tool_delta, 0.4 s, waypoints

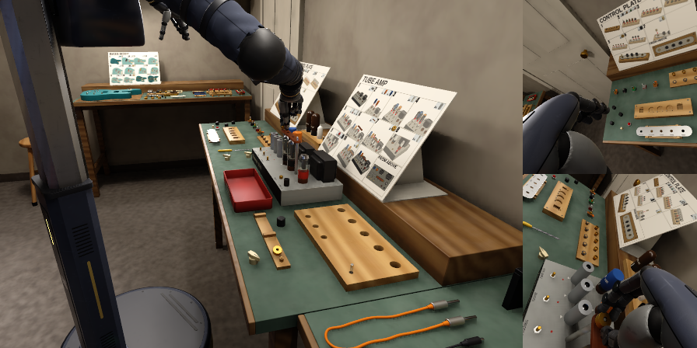R 80 270 1083, 1 99 10, 11 -10 99, 9, tips 9 34 123, 25 59 126, 6 58 124, -10 40 60, -21 40 54. L -352 -4 1445, 0 100 0, -72 0 -69, 96, tips 15 12 123, 21 -106 124, 4 -106 125, -13 -107 122, -28 -104 102. Base. Camera 450, 0 38 92, 100 0 0

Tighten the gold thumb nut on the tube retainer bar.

R503500500500492579491t506513496i498490497m500495498r500501497l500501498 L499501500500500500500 B500500500
